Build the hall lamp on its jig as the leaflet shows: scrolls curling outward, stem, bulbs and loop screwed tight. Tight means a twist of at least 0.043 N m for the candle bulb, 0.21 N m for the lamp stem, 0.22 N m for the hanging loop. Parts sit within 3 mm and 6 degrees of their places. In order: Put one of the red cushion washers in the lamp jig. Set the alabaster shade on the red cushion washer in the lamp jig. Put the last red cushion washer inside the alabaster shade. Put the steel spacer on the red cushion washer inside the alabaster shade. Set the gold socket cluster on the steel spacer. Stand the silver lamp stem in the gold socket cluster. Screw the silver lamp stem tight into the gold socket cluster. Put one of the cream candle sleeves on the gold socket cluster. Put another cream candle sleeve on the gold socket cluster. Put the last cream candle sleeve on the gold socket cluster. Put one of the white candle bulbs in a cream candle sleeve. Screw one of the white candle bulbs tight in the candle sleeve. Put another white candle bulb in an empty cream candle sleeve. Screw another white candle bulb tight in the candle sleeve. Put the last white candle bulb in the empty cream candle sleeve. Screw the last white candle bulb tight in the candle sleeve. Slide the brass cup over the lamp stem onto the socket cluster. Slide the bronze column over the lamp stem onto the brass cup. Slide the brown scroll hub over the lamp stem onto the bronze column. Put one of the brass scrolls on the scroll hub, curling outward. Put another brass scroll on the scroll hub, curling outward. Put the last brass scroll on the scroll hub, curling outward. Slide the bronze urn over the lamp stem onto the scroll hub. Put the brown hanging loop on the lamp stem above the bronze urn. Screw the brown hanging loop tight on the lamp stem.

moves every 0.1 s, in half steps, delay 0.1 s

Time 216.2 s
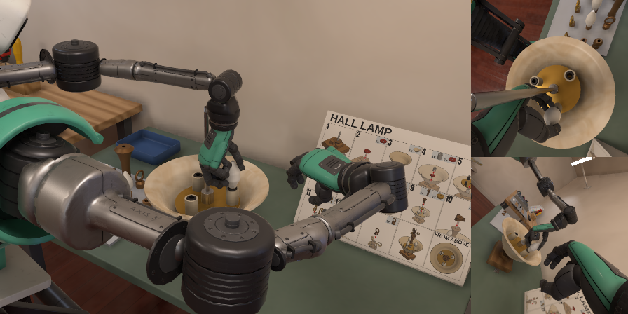C528 R534626453490581557438450560028t515525624i524568625m506569625r490540566l479539560e499588356 L499644499551582525577443530032t516477625i524430625m506430625r490458556l478458551e417587513

hold
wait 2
L502498499
hold
hold
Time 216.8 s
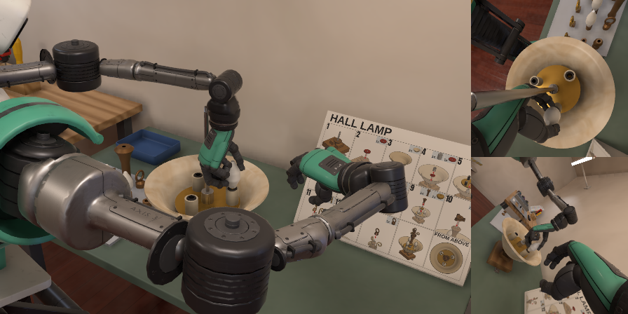C528 R534626454490581557438450560028t515525624i524568625m506569625r490540566l479539560e499588356 L499644500551582526577443530032t515477625i524430625m506429625r490457556l478458551e417587513

L502498499500498497500t500493499i499503500m500503500
L500498497500494497500t500501500i500501500m500501500
L500500497499488498500i500499500m500499500
L502500499496478498500t500502500i500499500m500498500
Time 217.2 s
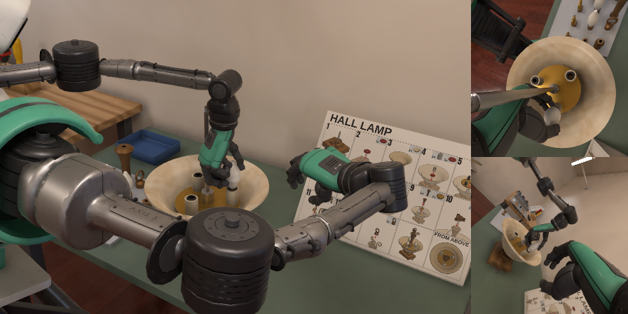C528 R534626454490581557438450560028t515525624i524568625m506569625r490540566l479539560e499588356 L499643499551582527575443532034t515478625i525429626m506429625r490457556l478458551e417587513

L503500497491446495500t500502500i500498500m500498500
L505500496485412491500t500503500i500497500m500497500
L506500495477398498500t500505500i499495500m500495500r500501502l500501501e503508495
L506498498473396504500i499496500m500497500r500502506l501502505e505504491
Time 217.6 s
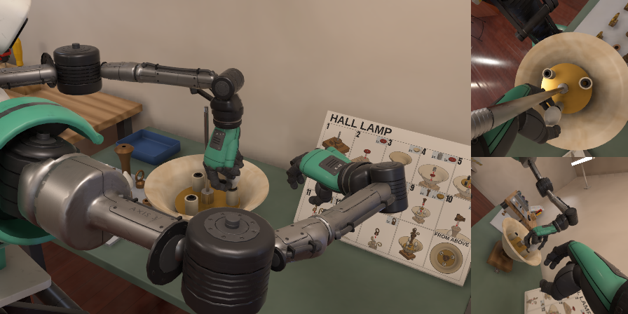C528 R534626453490581557438450560028t515525624i524568625m506569625r490540566l479539560e499588356 L500644499537583541549445567040t515481625i525426626m506425625r490457556l478458551e417589513

L507498502470396504500t500502500i499499500m500499500r500500505l500501504
L508498504473396501500r500501503l500501503
L507500505480394501500r500500502l500500502
L507498502487392503500r500500502e485500523
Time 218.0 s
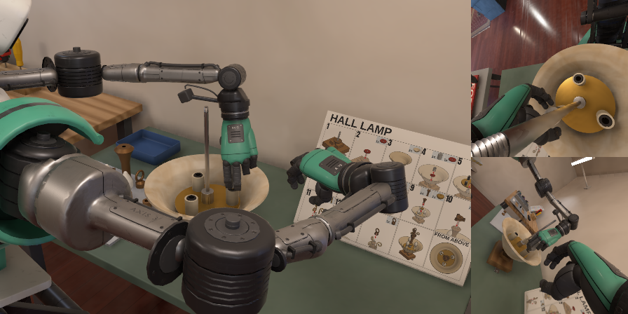C528 R534626453490581557438450560028t515525624i524568625m506569625r490540566l479539560e499588356 L500644499502592538485463592045t515483625i524424626m506423625r490459562l478460556e417591512

L507498502491392505500r500500502l501500502
L507498505492392506500r500500502
L505498506494392505500r500500502l500500502
L502498506498392504500r500500502e487482516
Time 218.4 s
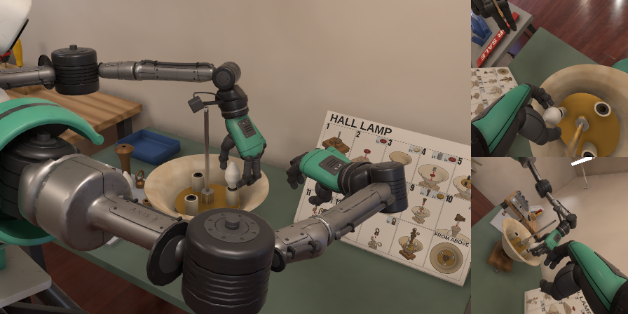C528 R534626453490581557438450560028t515525624i524568625m506569625r490540566l479539560e499589356 L501644499473594521424466556045t515483625i524424626m506423625r490459564l479460558e415590516

L502498506501392507500
L501500504500390510500r500501501
L501502504498390510500l501501501
L499500506499392508500e508484491
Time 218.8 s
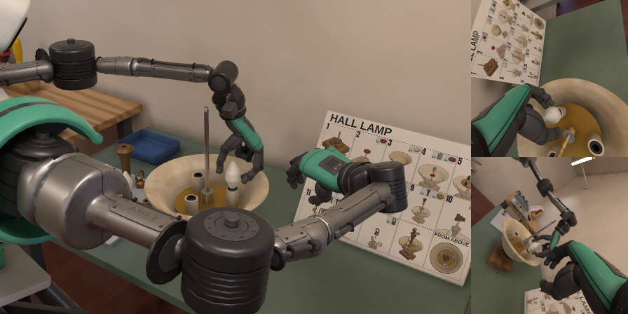C528 R534626453490581557438450560028t515525624i524568625m506569625r490540566l479539560e499588356 L501644500461592493409461485045t515483625i524424626m506423625r490459566l478460559e414587517

L498500507498392507500
L495498507495390507500
L493498508491392508500
L492500506486396509500e507500492
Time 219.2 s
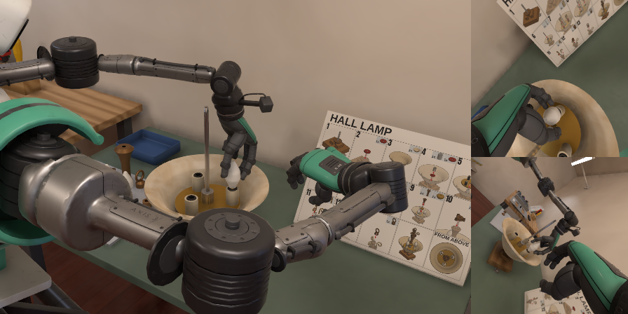C528 R534626454490581557438450560028t515525624i524568625m506569625r490540566l479539560e499589356 L501643500475589463450455426045t515483625i524424626m506423625r490460566l479461560e415586516

L494502505485414510500
L495500504488438507500
L498500501494468505500
L498498501498490501500
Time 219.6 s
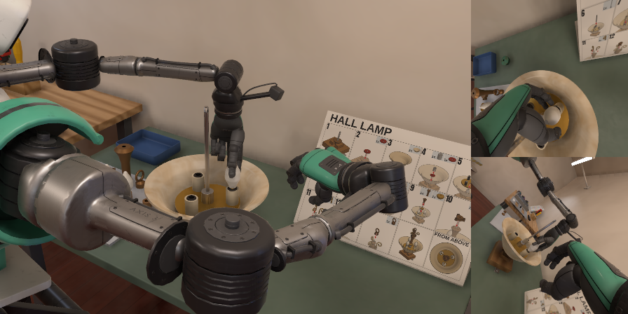C528 R534626453490581557438450560028t515525624i524568625m506569625r490540566l479539560e499588356 L500644501497584446498446416045t515483625i524424626m506423625r490460566l479461560e416586515

L500498500
L500498500500500500500
hold
L500500500t500496499i500503500m500503500
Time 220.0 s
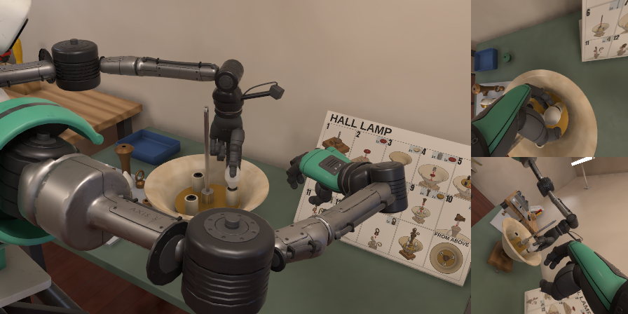C528 R534626453490581557438450560028t515525624i524568625m506569625r490540566l479539560e499588356 L500643501497584446500446416045t515483625i524424626m506423625r490460566l479461560e416587514

L500500500500504500500t500494499i500505500m500505500
L500500500502508499500i500505500
L500500500503512497500t500496500i500505500m500505500
L500500500505522496500t500501500i500503500m500505500
L502498496511554494500t500499500i500501500m500501500
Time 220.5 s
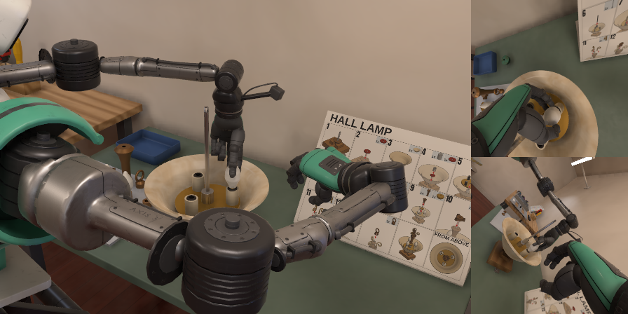C528 R534626454490581557438450560028t515525624i524568625m506569625r490540566l479539560e499588356 L500644501495585447495447416035t515479624i524428626m506428625r490460566l479461560e416587514

L505498493517588492500t500494499i500503499m500501499r500500499l500499499e497488505
L507498492514604491500t500489498i499506498m500504498r500500497l501500497e495490507
L505498491509608492500t501488498i499507498m500505498e493498508
L504498492505608493500t501488498i499507499m500507498r500500497l501500497e492506509
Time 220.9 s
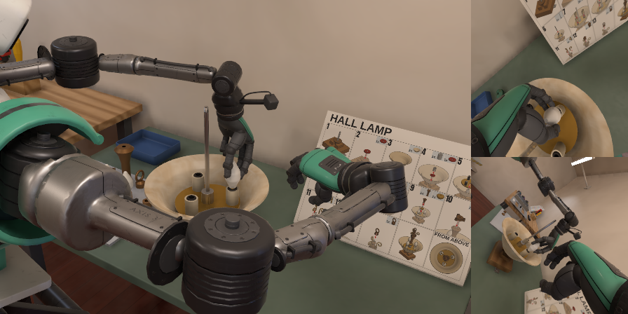C528 R534626454490581557438450560028t515525624i524568625m506569625r490540566l479539560e499589356 L501644500474589464448455427033t515477624i524430625m506429625r490460565l479461559e415585515

L502498493502608493500t501489498r500500497l501500497e492508509
L499498493502608490500t501490498i499508498
L498498491501608486500i499508498r500500497l500500498
L497498493500608490500r500500497l500500498
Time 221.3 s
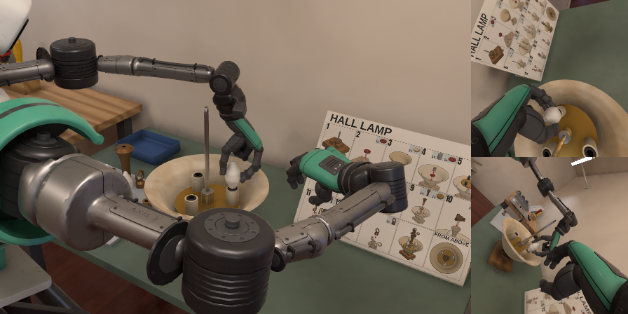C528 R534626454490581557438450560028t515525624i524568625m506569625r490540566l479539560e499589356 L501644500461592494409461487031t515476624i524430626m506430625r490460561l480461555e414587517

L497496493499608493500e505510493
L495496494502610493500r500499497l500499498e511506488
L495496494505610493500e510506484
L493498495507608492500e511506486
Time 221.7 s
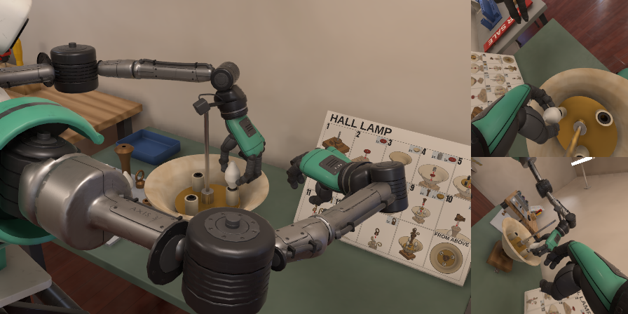C528 R534626454490581557438450560028t515525624i524568625m506569625r490540566l479539560e499588356 L501644499474594522426466557031t515476624i523430625m506430625r490460558l479461553e414590517

L492498496507608492500e510502487
L490498498513608497500r500499499l500499499
L490498498520606499500
L490500498529604497500
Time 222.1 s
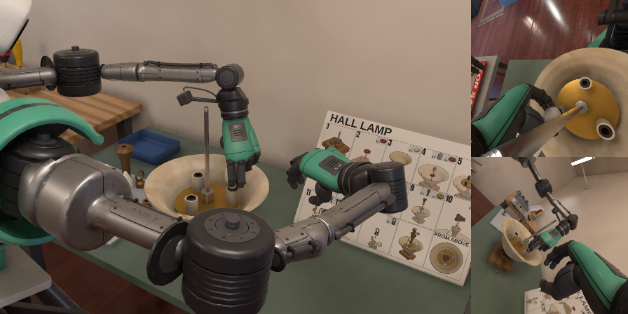C528 R534626454490581557438450560028t515525624i524568625m506569625r490540566l479539560e499589356 L500644499503592538487463592031t515476624i523430625m506430625r490459557l479460552e417590513

L490500500532604495500i500506499r499498499l500499500e498486504
L491500502529604497500e497484505
L494500505523602502500t500487497m500503499e500486503
L497502505517584505500e501490502
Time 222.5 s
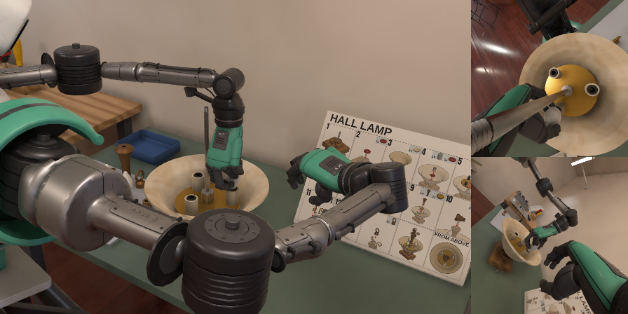C528 R534626453490581557438450560028t515525624i524568625m506569625r490540566l479539560e499589356 L499644499538583540551445566032t516478624i524430625m506431624r490457556l478458551e417588513

L499502506512562506500
L500502503507534502500
L501502502503512500500
hold
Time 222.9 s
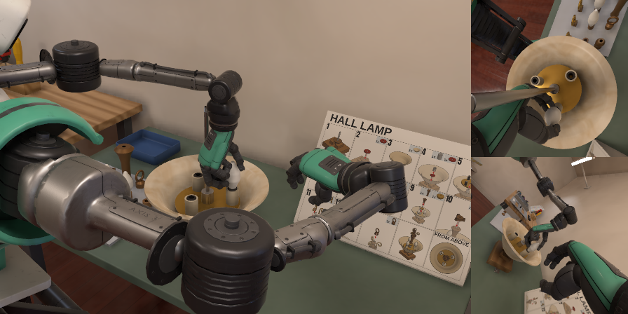C528 R534626453490581557438450560028t515525624i524568625m506569625r490540566l479539560e499588356 L499644499551582526576443530032t516478624i524430625m506430624r490457556l478458551e417587514

hold
L501500502502496499500t500490498i499505499m500503500
L501500502500492497500t500497500i500502500m500501500
L503500500499488498500t500501500i500499500m500499500
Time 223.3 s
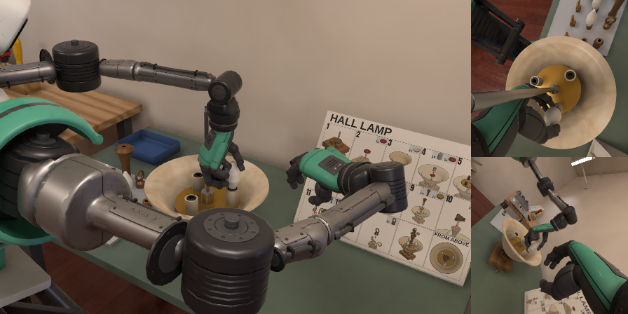C528 R534626453490581557438450560028t515525624i524568625m506569625r490540566l479539560e499588356 L499644499551582526577443530032t516478624i524430625m506430624r490457556l478458551e417587513

L503500500496478498500t501501500i500499500m500499500
L503500497491444495500t501502500i500498500m500498500
L505498496484410493500t501503500i500498500m500498500
L507498497477396498500t500504500i500496500m500496500e501506494
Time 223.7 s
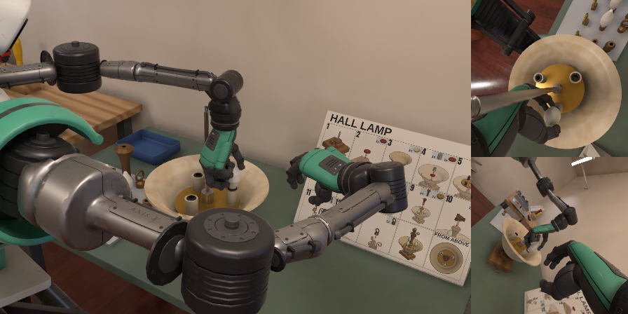C528 R534626453490581557438450560028t515525624i524568625m506569625r490540566l479539560e499588356 L499644499546582534567443548036t516479625i525428625m506428624r490457556l478458551e417588513

L507498499473394501500m500497500e505504493
L507496502471394503500r500502504l501502502
L506496501471394503500i499499500r500501503l500501503
L507500502478392502500m500499501r500502507l501502506
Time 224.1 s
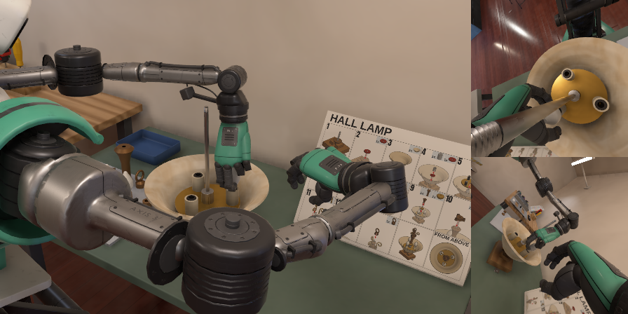C528 R534626453490581557438450560028t515525624i524568625m506569625r490540566l479539560e499588356 L500644499514590542510457590043t516483625i525424625m506425625r490458557l478459551e418590512

L507500505488390502500t499500500e485500525
L507500505492390506500r500500504l500500503e484492521
L505500503492390506500r500500502l500500502e488492517
L505500503495390504500r500500502l500500502
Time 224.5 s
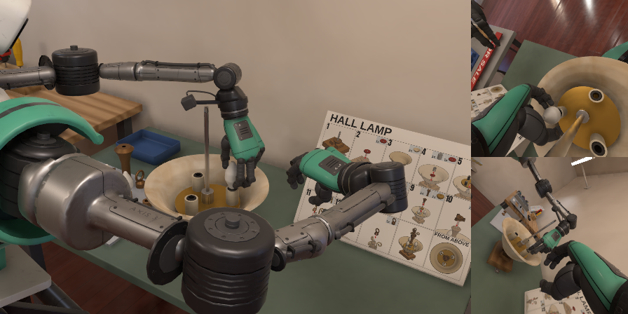C528 R534626454490581557438450560028t515525624i524568625m506569625r490540566l479539560e499588356 L500644500481594529441466573044t515483625i524424625m506424625r490459563l479460557e415590516

L503498507498390504500
L503498507499390508500r500500502e497482503
L503500507500388510500e505480493
L501500507500388510500e508484491
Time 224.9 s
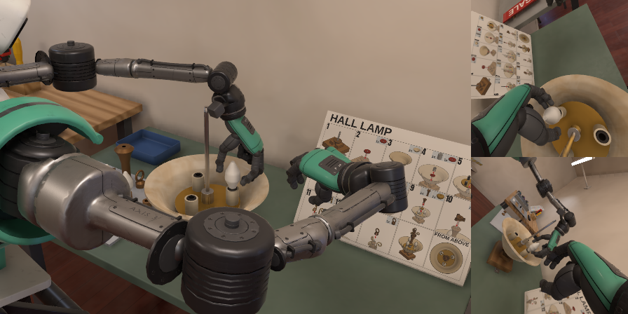C528 R534626454490581557438450560028t515525624i524568625m506569625r490540566l479539560e499588356 L501644500463593503407463509044t515483625i524424625m506424625r490459565l478460559e413588518

L499500506496390508500
L497498505495390507500
L494500505495390507500e505494491
L495502507489390509500e508496488
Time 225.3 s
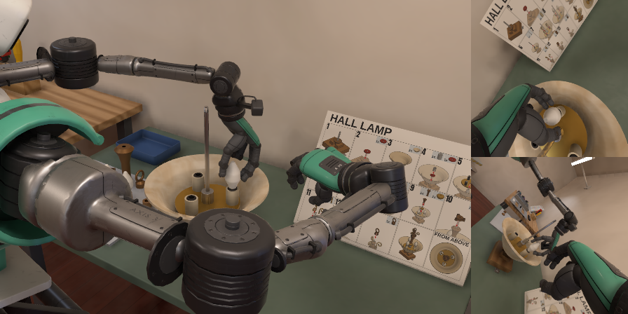C528 R534626453490581557438450560028t515525624i524568625m506569625r490540566l479539560e499589356 L501644500468590471433457440044t515483625i524424625m506424625r490459566l478460559e415586516

L494500505483390511500
L493502503481392515500
L491500505484396515500
L493500503487414513500
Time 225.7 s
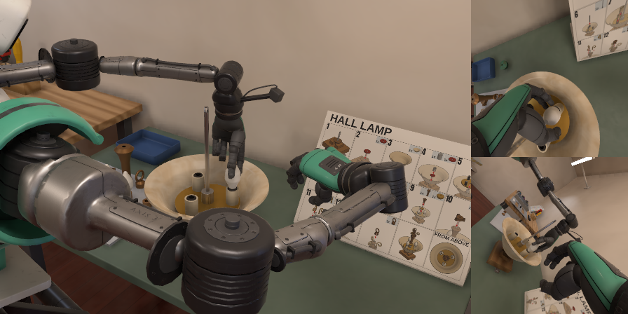C528 R534626453490581557438450560028t515525624i524568625m506569625r490540566l479539560e499588356 L500644501496584446499446416044t515483625i524424625m506424625r490459566l478460559e416587514

L493500501493436511500e503500495
L496500498496466508500
L500498500
hold
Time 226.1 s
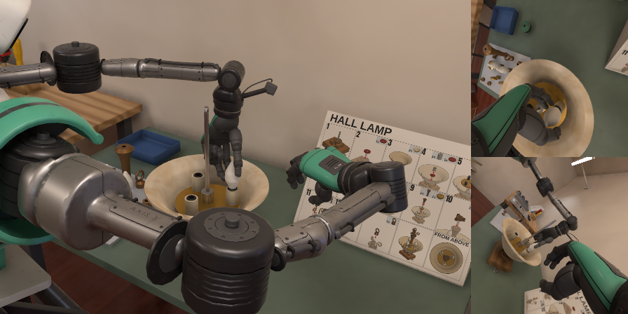C528 R534626454490581557438450560028t515525624i524568625m506569625r490540566l479539560e499588356 L500644501517581444542443429044t515483625i524424625m506424625r490459566l478460559e417588513

hold
L500500500500504497500t500496500i500503500m500503500
L500500500500508497500t500494500i500505500m500505500
L500500500502512499500i500505500m500505500
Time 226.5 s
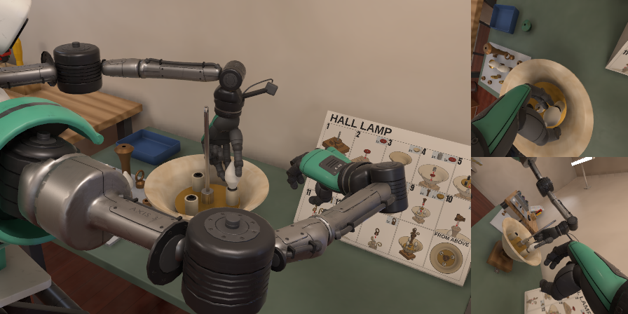C528 R534626453490581557438450560028t515525624i524568625m506569625r490540566l479539560e499588356 L500644501517581444541443429043t515483625i524425625m506424625r490459566l478460559e417588513

L502500499503522497500t500495500i500505500m500505500
L502500499507552489500t500501500i500501500m500505500
L503500497511582486500t500498500i500502500m500501500
L506498495516596487500t500493499i499504499m500502499r500500499
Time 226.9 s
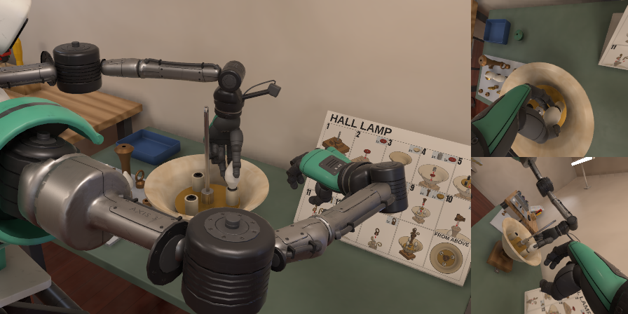C528 R534626453490581557438450560028t515525624i524568625m506569625r490540566l479539560e499588356 L500644501508582443523443421035t515479625i524429626m506429626r490459566l478460559e417588514

L508498494518598488500t500487497i499506498m500503498r500500497l501500498e495486507
L508498494517600489500t501486497i499507498m500506498e492486509
L506496495512600490500r500500497l501500497e493492511
L506496495507600492500i499508499m500507498r500500497e496500508
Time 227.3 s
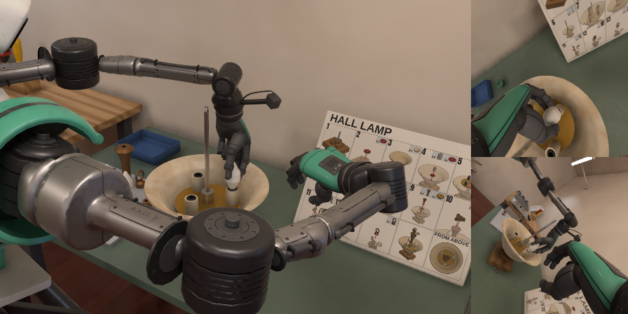C528 R534626453490581557438450560028t515525624i524568625m506569625r490540566l479539560e499588356 L500645500478589459459454422032t515476624i524429625m506430625r490459564l479460558e415586515

L505498493503600495500l501500498e495504507
L504498492504600492500r500500497l500500498e492508509
L501498492504602489500e490510513
L498498491501602489500r500499497l500500498
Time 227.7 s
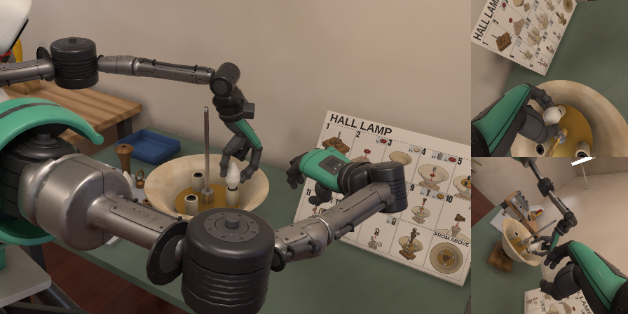C528 R534626454490581557438450560028t515525624i524568625m506569625r490540566l479539560e499588356 L501645500462591486414459470031t515476624i523430626m506431625r490460561l479460555e414586517

L498498491500600490500
L497496493499600493500r500499497l500499498
L497496493501602494500
L495496494503602495500e511504486
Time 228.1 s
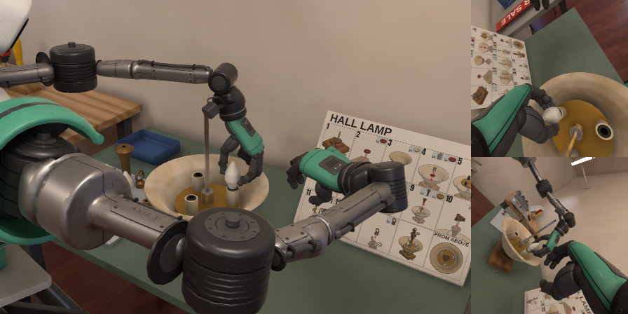C528 R534626454490581557438450560028t515525624i524568625m506569625r490540566l479539560e499588356 L501645500468594514414465537030t514475624i523430626m506430625r490459558l479460553e413590518

L494496492507602492500r500499499l500499499e513498487
L493496495507602492500e510500487
L492496496508600494500e511500486
L492498496514600499500
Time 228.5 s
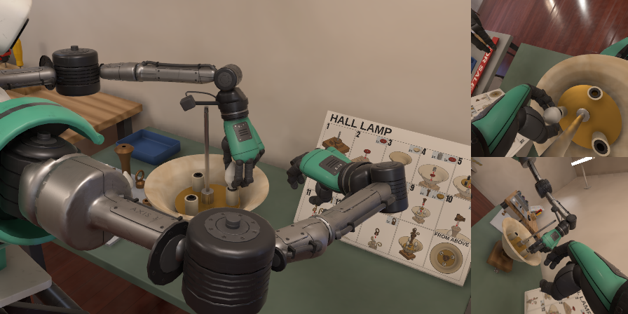C528 R534626454490581557438450560028t515525624i524568625m506569625r490540566l479539560e499588356 L500645499492594534461465585030t515476624i523430626m506431625r490458556l478459551e416591515

L492498496523598500500
L490498498529598497500
L489498499529598495500e496486508
L490498503526598497500t495488497m500504499r499499499e495484509
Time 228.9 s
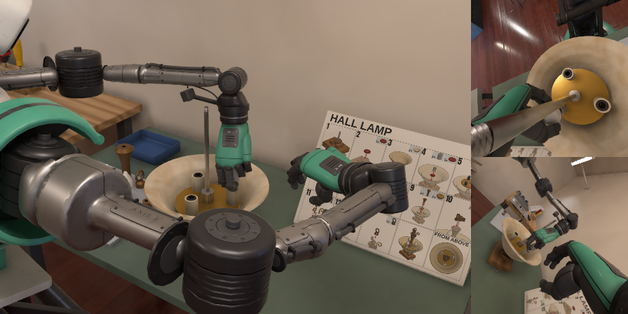C528 R535626453490581557438450560028t515525624i524568625m506569625r490540566l479539560e499588356 L500645499522588543525452584031t519477624i523430626m506432625r490458556l478459551e418590512

L491498505521596504500e497486505
L495496504517582505500t489489497i500508498m501506498e500488503
L499496498512562506500t488490497i500507498
L502496496508534504500
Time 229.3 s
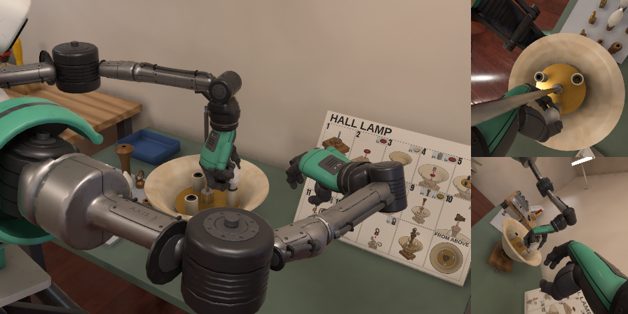C528 R534626454490581557438450560028t515525624i524568625m506569625r490540566l479539560e499589356 L499645500548582531570443543029t523475624i523432625m505429625r489457556l478458551e416588514

L500498497500500500500t487491497i500504499m501509497
hold
Li500503500m501508498
hold
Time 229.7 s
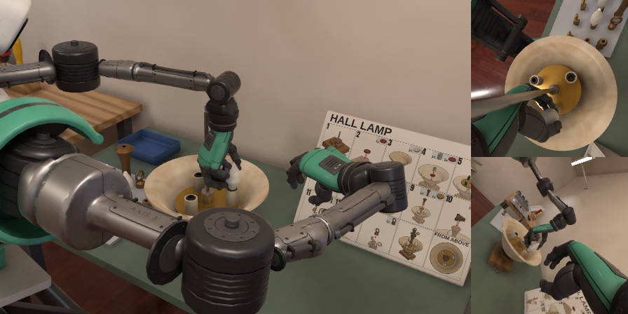C528 R534626454490581557438450560028t515525624i524568625m506569625r490540566l479539560e499588356 L499645500550582527574443535028t521474624i524433625m506429625r489457556l478458551e416587514

hold
Lt493491498i500502499
Lt497496499i500501500m500505499
L503496497t502500500i500499500m499501500
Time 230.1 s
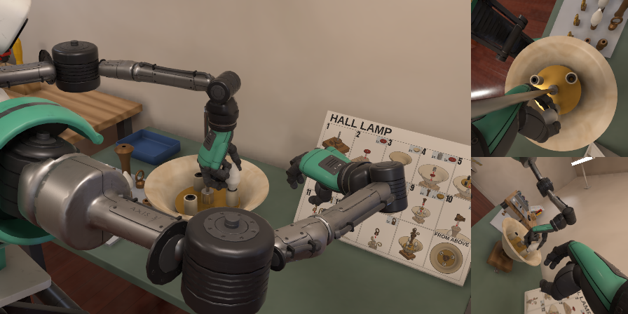C528 R534626454490581557438450560028t515525624i524568625m506569625r490540566l479539560e499588356 L499645500550582527575443535028t519474624i524434625m507428626r489457556l478458551e416587514

Lt502501500i500498500m499500500
L503494497t501502500i500498500m500499500
L502480499t500503500i500498500m500499499
L501464502t500504500i500497500m500498499
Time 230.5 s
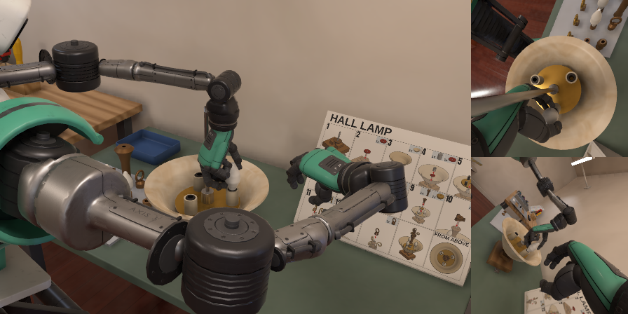C528 R534626453490581557438450560028t515525624i524568625m506569625r490540566l479539560e499588356 L499644500550582527575443534033t521476624i525431625m506425626r489457556l478458551e416587514

L500454503t497509500i499490500m500494499r500501502l500501503
L500454500t496508500i499489500r500502506
L497458493t495506500i499493500r500501504l501502506
L490460485i500499500m500501500r501503504
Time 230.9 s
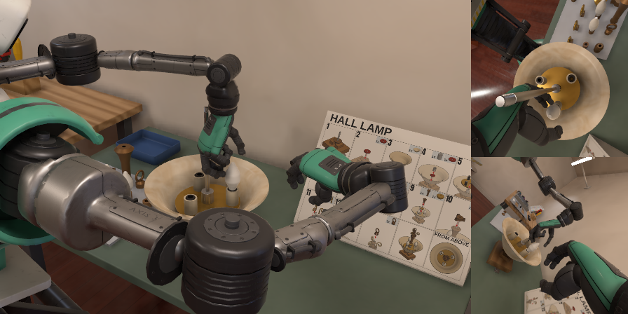C528 R534626453490581557438450560028t515525624i524568625m506569625r490540566l479539560e499588356 L499635500551582527574443534049t518484624i524420625m506419625r490459560l478460554e416584514

L469458471r501502504l500500503e485476517
L446456462t499501500l500500502e476476530
L431466466500498500500r500500502e465484539
L427482477498492501500r500499502l501501502e465494539
